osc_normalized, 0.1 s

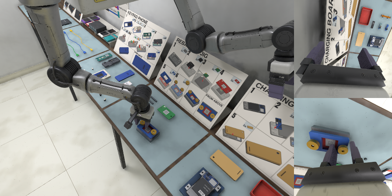R 274 -61 47, 1 1 -100, -87 -49 -1, 38. L 617 274 329, 38 0 -93, 0 -100 0, 94. Base. Camera 683 -358 747, -54 43 -73, 62 79 0

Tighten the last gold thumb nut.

[0.000, 0.000, 0.000, -0.001, -0.001, 0.181, 0.18, 0.000, 0.000, 0.000, 0.000, 0.000, 0.000, -1.00, 0.000, 0.000, 0.000]
